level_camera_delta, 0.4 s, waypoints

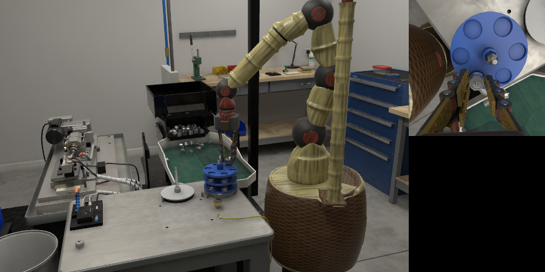R 73 555 1427, 0 100 0, -96 0 28, 26. Base. Camera 690, -1 31 95, 100 4 0

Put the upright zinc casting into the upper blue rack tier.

R500502501500500500474 B500500500
